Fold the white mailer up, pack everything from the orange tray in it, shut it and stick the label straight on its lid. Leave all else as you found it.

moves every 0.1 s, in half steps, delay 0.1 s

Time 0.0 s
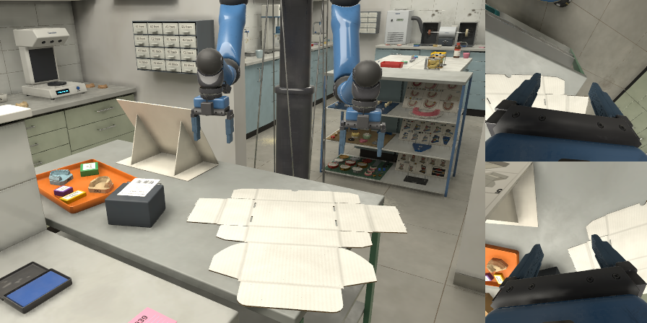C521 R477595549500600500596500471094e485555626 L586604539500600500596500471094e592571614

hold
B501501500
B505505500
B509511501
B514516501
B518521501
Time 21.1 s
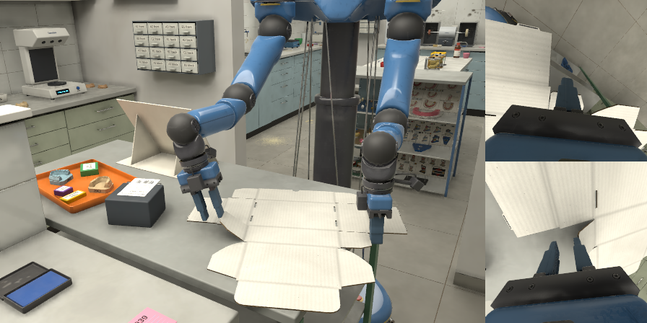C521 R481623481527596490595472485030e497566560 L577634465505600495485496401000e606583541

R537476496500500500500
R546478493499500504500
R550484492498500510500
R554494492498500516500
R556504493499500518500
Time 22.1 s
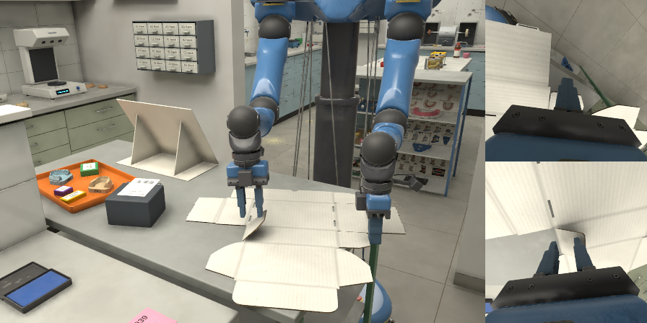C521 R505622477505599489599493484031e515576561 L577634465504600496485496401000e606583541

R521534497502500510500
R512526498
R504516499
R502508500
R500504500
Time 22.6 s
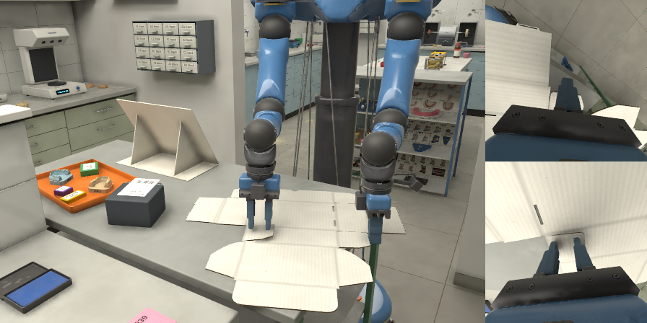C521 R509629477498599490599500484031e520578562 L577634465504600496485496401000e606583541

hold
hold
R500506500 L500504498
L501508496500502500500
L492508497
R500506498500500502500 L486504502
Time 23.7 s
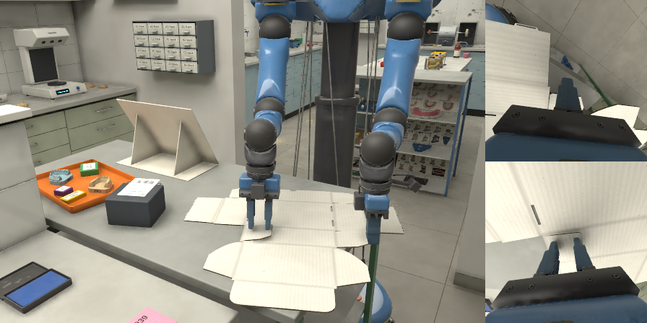C521 R509629477498599490599500484030e520578561 L575634465502600496484496401000e606582540

L486476502502502514500
L484474501501500516500
L480472499501500518500
L476472498499500518500
L470472497498500516500
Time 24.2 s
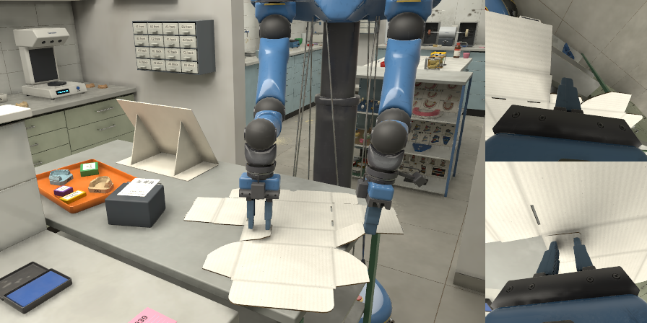C521 R509629477498599489599500484030e520578561 L572626465488599497484495401000e608583540

L464472500498500514500
R500504500500500498500 L455474501496498510500
R490482502501500496500 L448478506495498503500
R477458503499500494500 L442484509494498499500
R461448504497500491500 L438494510492500499500
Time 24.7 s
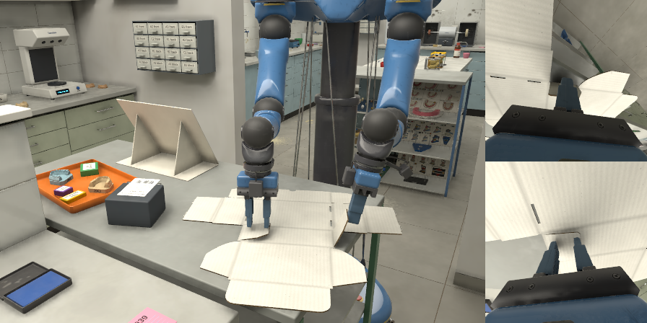C521 R507626477500599490599498484031e519578562 L561620466480598493486490401000e605582540

R448456508499500492500 L440506511492500497500
R435472512499500494500 L446522510
R433486514 L452536507499500496500
R451494513 L463544504499500496500
R476496510 L471546504499500496500
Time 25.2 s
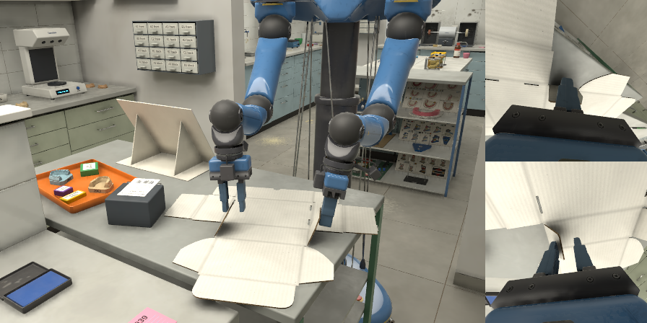C521 R492618480505599488598493484031e510575562 L546625468483598489486487402000e597580542

R488498512 L486528502
R490498513 L496514501
R490498513 L499506504
R490496513
L500500502
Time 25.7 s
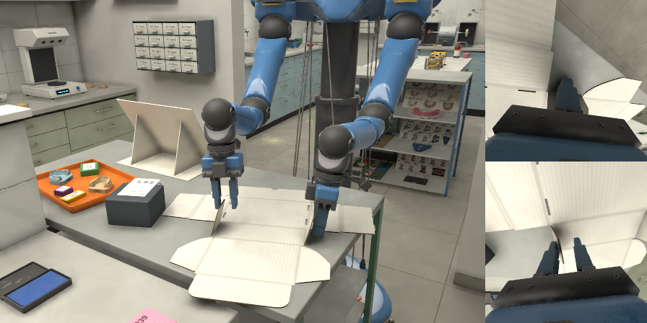C521 R488617483505599488599493484031e508577564 L543631468484598489486486402000e595579543

R498500502
hold
hold
hold
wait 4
R490502500501502504500 L500482500502502502500
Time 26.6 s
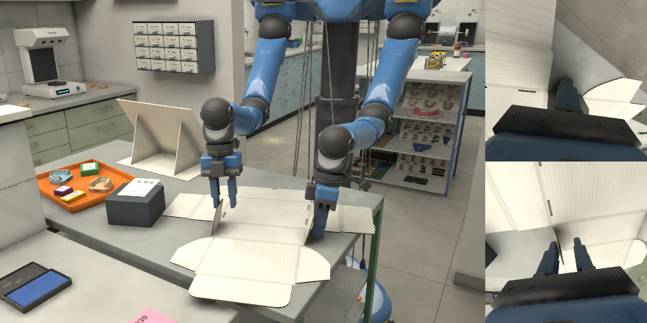C521 R488617483505599488598493484031e508578564 L543631468484598489486486402000e595579543

R480506501503506507500 L500464500504504503500
R476506500501506508500 L502460500504504503500
R476508500501506508500 L502464502503506505500
R482514501501504506500 L502462500503506505500
R490516500 L502464500504504503500
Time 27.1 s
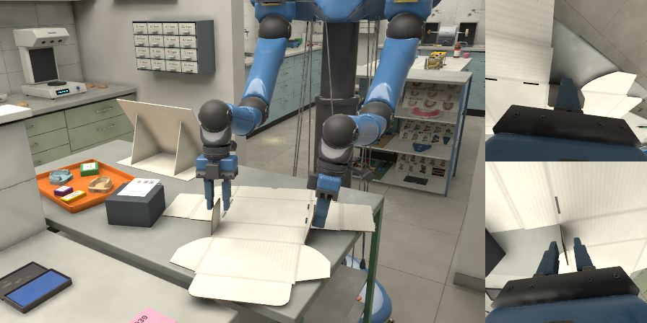C521 R483619483499599490598499480031e507577564 L543623469481598492482488402000e595578541

R496510501500502502500 L500476502
L500492502502502500500
R500500500500500500500
hold
hold
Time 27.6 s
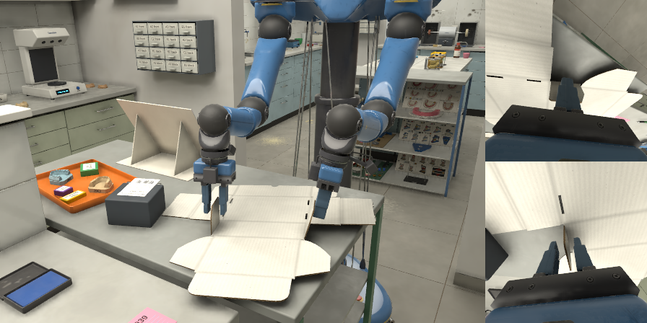C521 R481621483497599490598500479031e507577564 L543618469480598494480490402000e595576540

R502498500500500500469 L498512500
L498524502
L498518502
R500500502
hold
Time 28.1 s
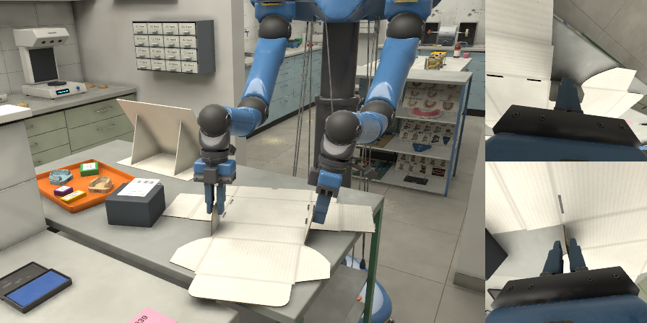C521 R482621483498599490598500479009e507577564 L543622469480598494480490402000e595576540

L500498502
R504500499 L498496502
R510500498 L496496501500498500500
R519500495500498500500 L498498500
R528500492500496500500 L506502501500498500500
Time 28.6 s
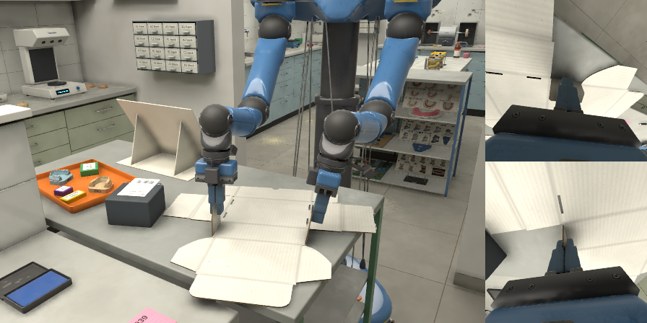C521 R483621483497599490598501479006e507577564 L542621469480598494481490402000e595576540

R534500487 L514504500498496500500
R541500486500496498500 L518506501498496498500
R543500486500496498500 L518508501500496498500
R545500485500496500500 L520512499500496498500
R543500486500496500500 L523514497500496498500
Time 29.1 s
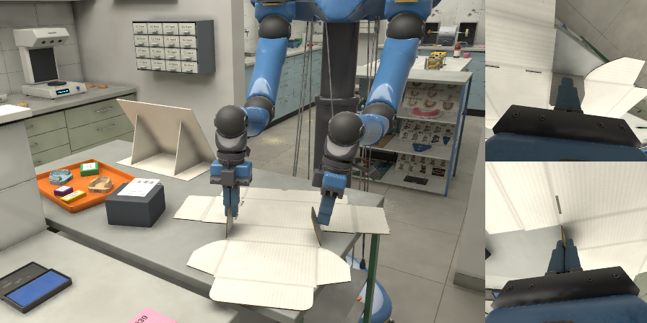C521 R493621479497599490598501482006e512576562 L546623469482598493484490402000e597578541

R541500486500496498500 L523514497498496498500
R534500487500496498500 L521518497498496498500
R530500489 L517520497
R519500493500498498500 L512518498500498498500
R511500496 L506516499501498496500
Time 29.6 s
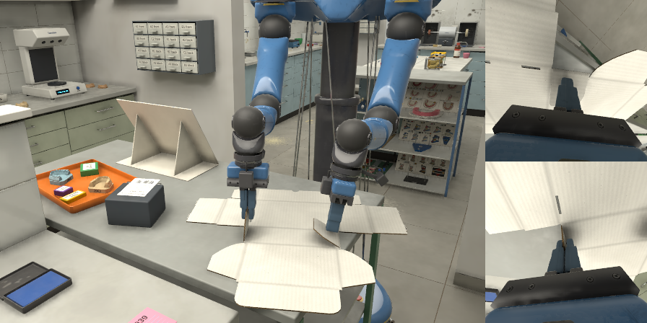C521 R502621476498599490599501486006e516574560 L552627468483598492487489401000e599581542

R506500499 L500514498
R502500500500500500500 L498510500
L500506500
L500504502
hold
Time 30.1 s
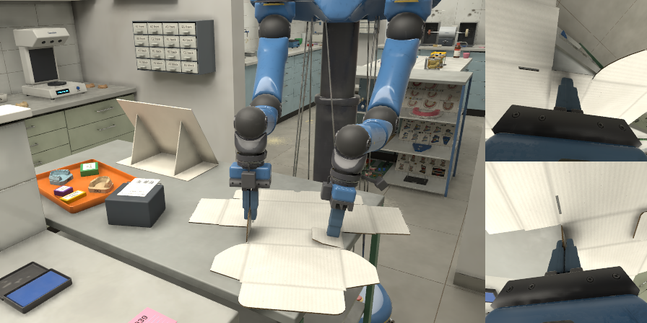C521 R503621475498599490599500486006e517574559 L552630468485599492487490401000e599581542

hold
R500500500500500500540 L501482496500502502500
R500500500500500500540 L505464493
R500500500500500500540 L517460493500500502500
R500498500500500500538 L530466492
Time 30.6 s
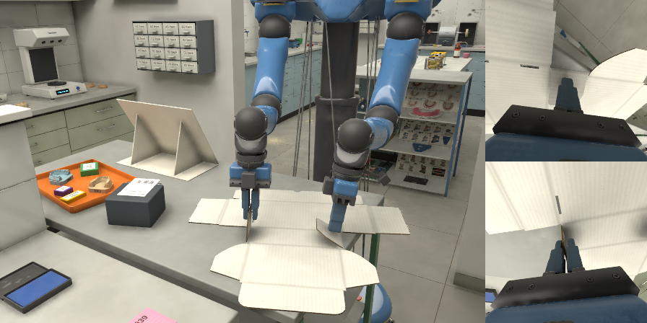C521 R503621475498599490599500486017e517574559 L553625467484598491487489401000e600581542

R500494500 L544474493
R500490500 L552478494
R500486502 L547486495
R498484502 L535490495
R498490502 L518494499
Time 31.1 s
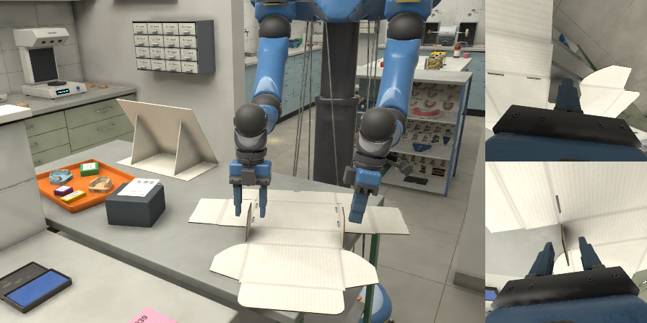C521 R503619475498599490599500486048e517574559 L565620465483598491487489401000e605583541

hold
hold
hold
hold
R500496500 L500496500
R500484500e500486500 L500486500e500486498
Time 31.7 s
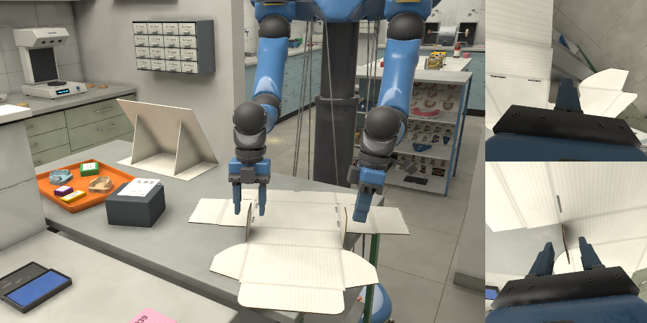C521 R503618475498599490599500486048e517574559 L566619465484598492487489401000e606583541

R500470500e500470500 L500470502e500470500
R500456500e500458500 L500456502e500458500
R502448502e500456500 L500448502e500456498
R502446502e500456498 L500446500e501456496
R500454500e500458500 L502456500e500458498
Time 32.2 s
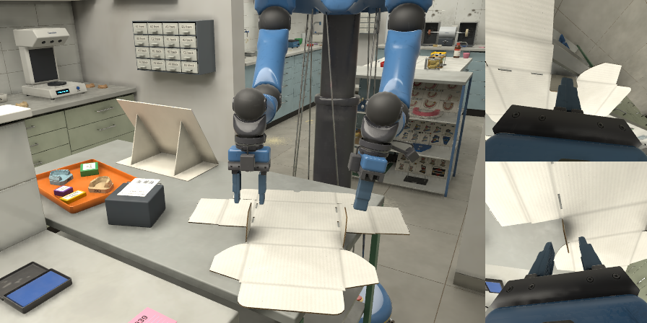C521 R503609475498599490599500486048e517565559 L566610465484598492487489401000e606575540

R500460500e500458500 L502460500e500460500
R500462500e500460500 L500462500e500460500
R500462502e500462500 L500462502e500460500
R500460502e500460500 L500460502e500460500
R500460502e500460500 L500460502e500458500
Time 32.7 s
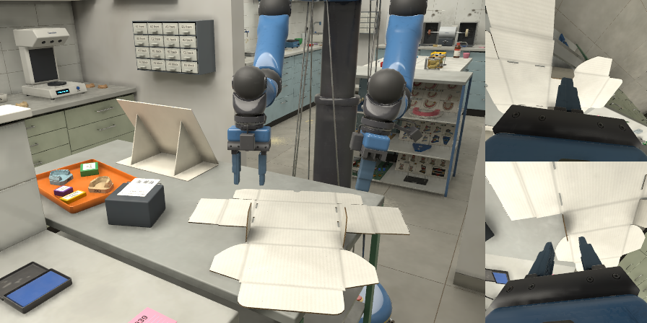C521 R503597475498599490599500486048e517554559 L566598465484598492487489401000e606563540

R500468500e500460502 L500468500e502460500
R500484500e500474502 L500484500e502474502
hold
hold
hold
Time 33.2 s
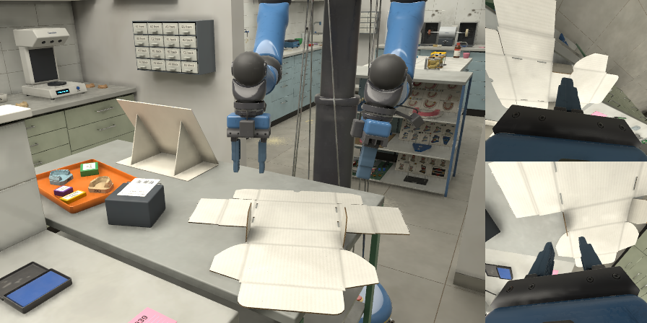C521 R503591475498599490599500486048e517546559 L566592465484598492487489401000e606555541

hold
R499500508500500500482 L503500507502496500531
R488518539502500500500 L516514529504472499500
R475538569 L530532551504446499500
R467546582504500501500 L533540562505436497500
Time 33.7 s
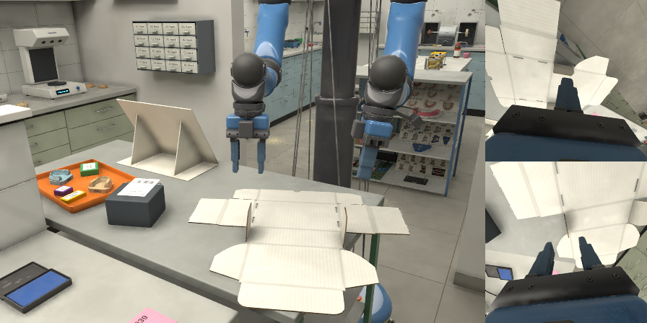C521 R502593478498600490599501486048e516550562 L568593467485598492496491400000e607558543

R463546581 L533540562507434497500
R462550575504500501500 L535544562507432497500
R461552571506500501500 L536546564507432497500
R464552575 L534546566509434497500
R469552580504502503500 L534548566509434497500
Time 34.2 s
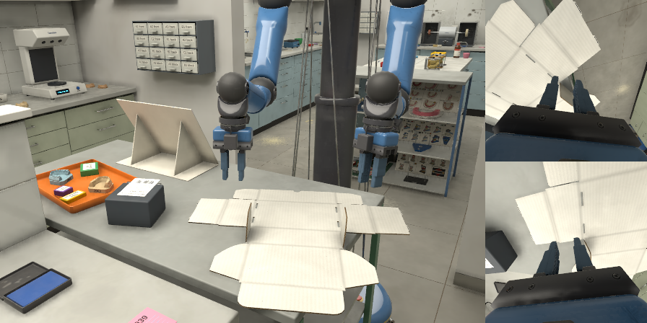C521 R492606500498600493599502486030e514566579 L577605485493599490556495417031e613572560

R473552583504502503500 L535548572507434497500
R475552581504500501500 L537550577507436497500
R480552576504500501500 L537554575507442497500
R486550567 L534558570507450497500
R491542555 L527552561504462499500
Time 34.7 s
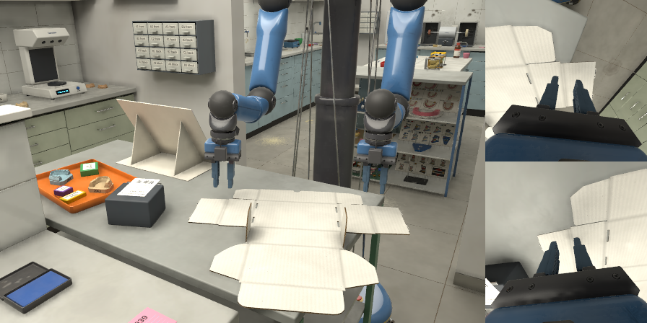C521 R484621522497600496599503485030e515576597 L587619504501600494593497464031e620580578

R495532544502500500500 L519540547502474498500
R498518524 L510520528502488498500
hold
R500500500 L500500500500500500500
hold
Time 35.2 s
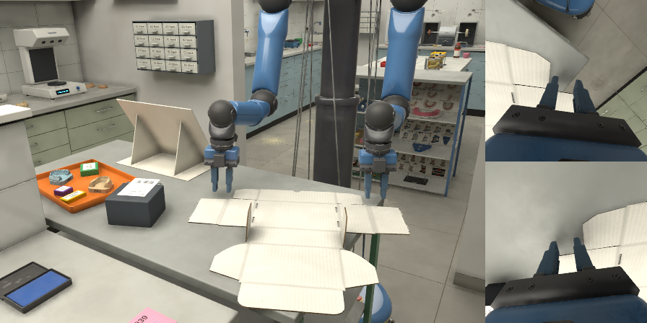C521 R483628531496600497599503485030e517580605 L592628515503600497599497485031e625583587

L500502500
R504508503 L500510502
R506518503 L501518504
R506520503 L499518504
R504514501 L497512504
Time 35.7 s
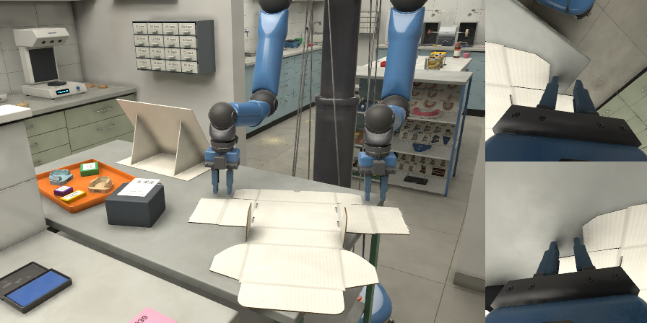C521 R484630532496600498599503485030e517580606 L592630515503600497599497485031e625583588

R508508499 L491506505
R512504498 L487502504
R517504497 L488502502
R515504496 L490502500
R510500498499500494500 L492500501501500506500
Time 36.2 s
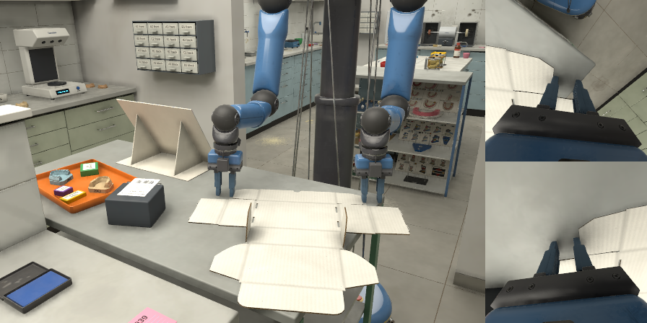C521 R486632532496600498599504485030e518580606 L590632516503600497599496485031e625583588

R510498498498500490500 L492498501502500512500
hold
R508498499499500494500
R508498499
hold
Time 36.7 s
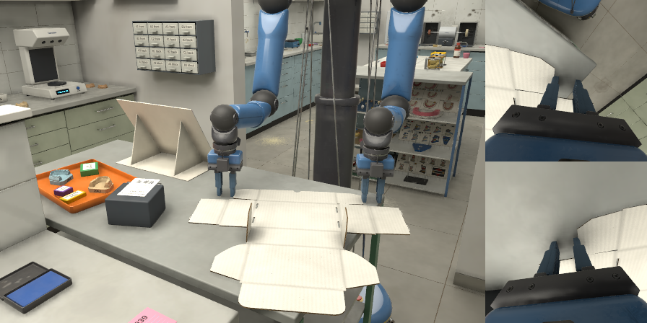C521 R486631531499600497599500485029e518580606 L590632516499600498599500485030e626583589

hold
hold
R508498499 L494498499501500506500
R506496501499498494500 L494496499501500508500
R506492499498498490500 L494492501500500510500
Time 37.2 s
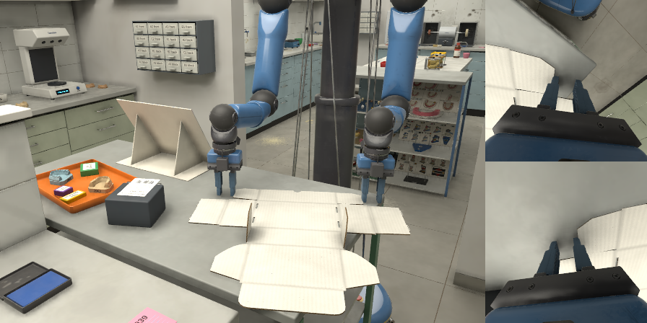C521 R486631531500600497599499485029e517580606 L590632516498600498599502486030e626583589

R506488499498500488500 L492488501502502512500
R506484499498500488500 L492484501502502512500
R508480501498500486500 L490480498502500514500
R512476500497500481500 L486476500503500521500
R516474499497500477500 L484474501503500523500
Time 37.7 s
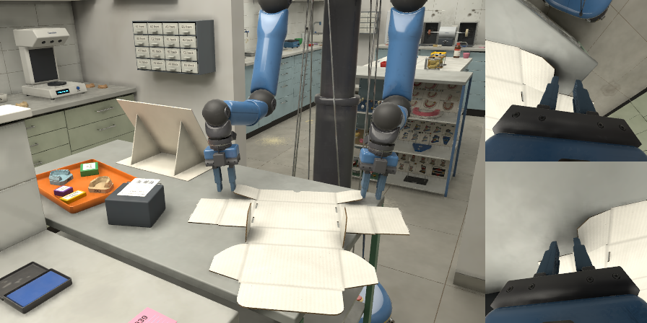C521 R487627531511599495598488485029e516579605 L588628516487599500598512485030e627583589

R512484498 L488484502502500514500
R506496499499500494500
hold
hold
R516490499499500492500 L486488502501500508500
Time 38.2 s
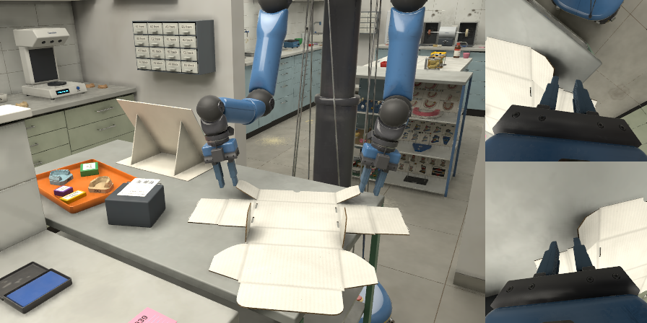C521 R488624531519598494597480485030e514579604 L587625516479598501597521486031e627583589

R529478496498500486500 L473476502501500516500
R537474496496500485500 L465474505502500514500
R541474496 L461476504
R543478495498500502500 L455478505496498497500
R545482495498500510500 L452480507495498491500
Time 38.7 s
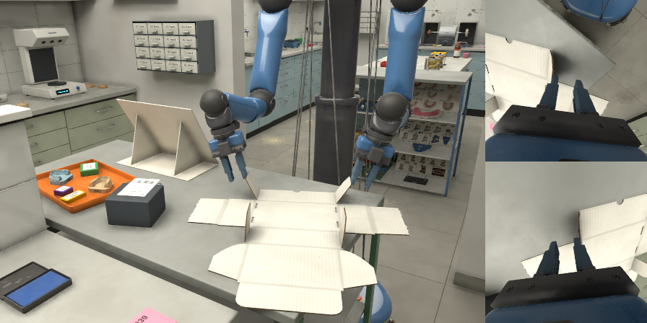C521 R497618530527596492595472486030e515579605 L579619517472596501595528486031e626583588

R550488494499500516500 L450486508496500487500
R554496490501500516500 L448494508494500485500
R556510491500500514500 L448506510494500485500
R552520492500502514500 L448516508496500487500
R541532494500502514500 L456530507496500487500
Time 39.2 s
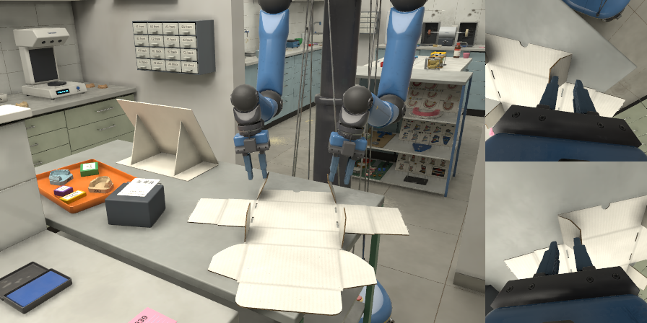C521 R511618528513599492598486486030e522581607 L565618520485599496598514485031e620582585

R531542495500500512500 L465540507496500487500
R525544498500500510500 L475542506498500490500
R518538499501500508500 L479536503499500492500
R512526500 L488526500
R506514499500500502500 L494516501
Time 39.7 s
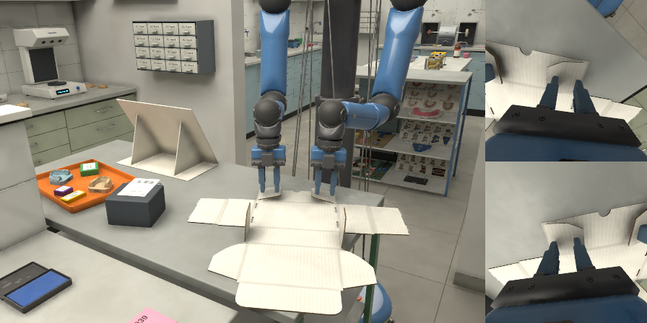C521 R519628527503600492599496485030e526582610 L557628521495600494599504485031e614580583

R502508498 L498508502
R500500498 L502498502
R488476500 L514476500500500500500
R473452502 L529454496
R459446504499500496500 L539448494501500504500
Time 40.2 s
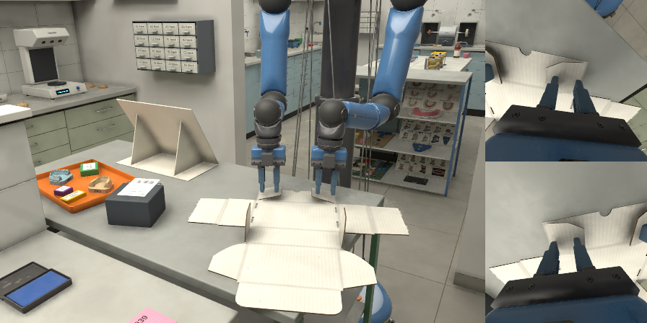C521 R517626527502600492599497485030e526582610 L558626521495600494599504485031e614581583

R448456508499500494500 L549456496501500506500
R434472510501500496500 L568472492
R427486511 L581488488
R452496507 L552496492
L517500497
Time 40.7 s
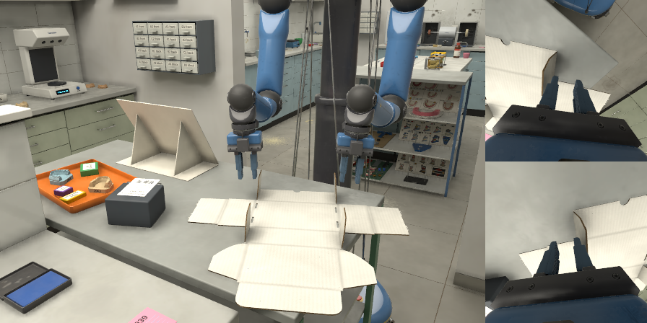C521 R501617529506599492599493485030e521581607 L575618519492600494599507485031e621582586

R498500500 L502500500500500500500
L500500500
hold
hold
hold
R510464500488490502540 L496472510490500500522
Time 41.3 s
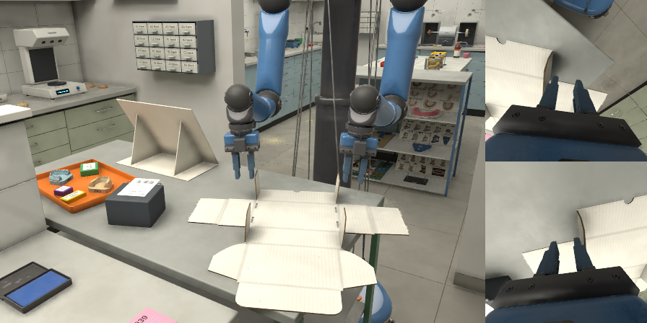C521 R500617529505600492599494485030e521581607 L576618519492599494599507485031e622583586

R525434498475478504540 L491450521475498502500
R554448492480458501540 L483460534457498503500
R581480488490436496540 L475480541443498505500
R590498484495426495540 L474496536434498506500
R586510481494424497540 L474508524432498506500
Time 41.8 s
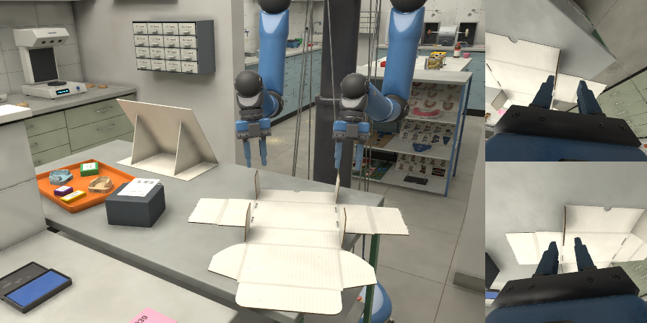C521 R511608527510598481598494517040e523582610 L572610525490593465599505485053e630584599

R573524483492424497539 L477518504434498506500
R562536490493424495500 L480528489440500507500
R557542495491424495500 L482540471453500505500
R555542497489424494500 L486546457465500503500
R553542496487422494500 L489538456479502503500
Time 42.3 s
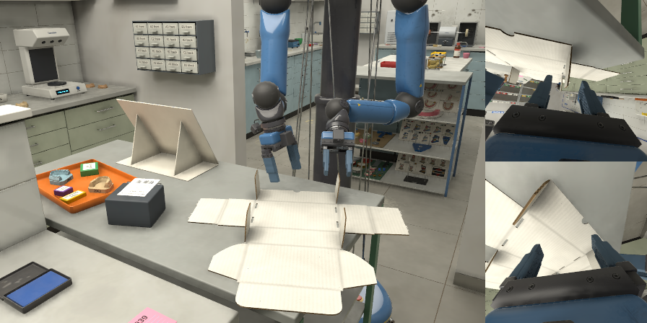C521 R531615524525596487561494579094e526581607 L566616525487559420599501485053e645583608

R548540493487428494500 L492528460491502503500
R531526495492456497500 L498516475
hold
hold
hold
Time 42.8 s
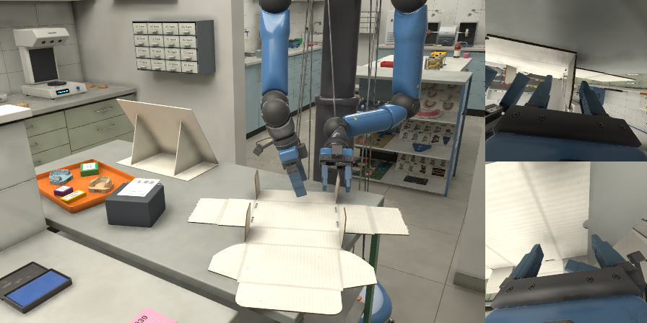C521 R541623523533594495515500599094e527580605 L564622517486551415599501484053e641584607

hold
hold
hold
hold
hold
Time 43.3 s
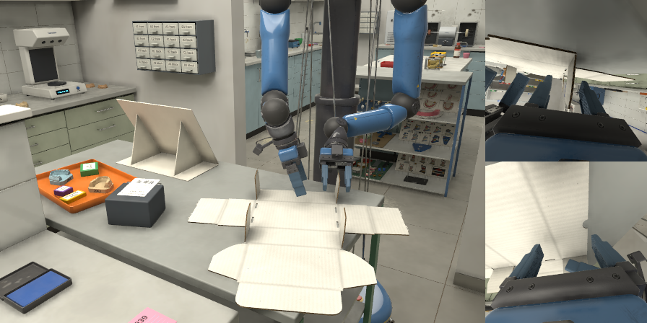C521 R541623523533594494516500599094e527580605 L565622517486551415599501484053e641584607

R500498500
hold
hold
L498500498498500500460
R500502500 L498500498498498498460
L500498498500498498460
